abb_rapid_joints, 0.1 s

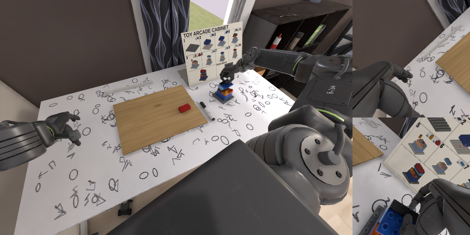R joints 104 86 -126 71 119 -40 -25, 458 -591 801, -6 12 -99, 100 -4 -7, 5, tips 15 26 91, 16 48 91, 5 38 54, -8 35 48, -18 35 44. L joints 109 50 -116 133 41 -65 90, 477 122 904, 17 -3 -98, -97 17 -17, 81, tips 12 8 104, 20 -86 105, 5 -87 105, -9 -34 55, -18 -33 50. Torso joints 626. Base. Head -33 55. Camera 112 -40 1286, 48 -32 -82, -55 -84 0
T_ROB_R: MoveAbsJ [104.0,86.2,-126.1,71.2,119.4,-40.1,-24.8], vmax, fine, tool0;
T_ROB_R: g_MoveTo 4.6;
T_ROB_R: Set_thumb [15.3,25.6,90.6];
T_ROB_R: Set_index [15.9,47.9,90.9];
T_ROB_R: Set_middle [5.4,37.8,53.8];
T_ROB_R: Set_ring [-8.0,35.2,48.1];
T_ROB_R: Set_little [-18.1,34.8,43.9];
T_ROB_L: MoveAbsJ [108.5,49.8,-115.7,133.4,41.4,-65.1,89.6], vmax, fine, tool0;
T_ROB_L: g_MoveTo 80.6;
T_ROB_L: Set_thumb [12.5,7.7,104.1];
T_ROB_L: Set_index [20.2,-86.2,105.3];
T_ROB_L: Set_middle [5.1,-86.6,105.5];
T_ROB_L: Set_ring [-8.6,-33.8,55.3];
T_ROB_L: Set_little [-18.2,-33.2,50.0];
Set_torso [625.8];
Set_base [0.0,0.0,0.0];
Set_head [-33.1,54.6];

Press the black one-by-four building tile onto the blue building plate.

T_ROB_R: MoveAbsJ [102.7,85.5,-126.7,70.6,121.1,-38.8,-25.9], vmax, fine, tool0;
T_ROB_R: g_MoveTo 0.0;
T_ROB_R: Set_thumb [15.9,31.3,89.1];
T_ROB_R: Set_index [16.4,43.7,90.0];
T_ROB_R: Set_ring [-8.2,34.5,48.5];
T_ROB_R: Set_little [-17.9,34.9,43.8];
T_ROB_L: MoveAbsJ [108.5,49.6,-115.6,133.2,41.6,-65.1,89.5], vmax, fine, tool0;
T_ROB_L: Set_thumb [12.5,7.9,104.5];
T_ROB_L: Set_index [20.1,-85.4,105.5];
T_ROB_L: Set_middle [5.1,-87.0,105.4];
T_ROB_L: Set_ring [-8.6,-34.0,55.1];
T_ROB_L: Set_little [-18.1,-33.2,50.1];
Set_base [-0.1,0.0,0.0];
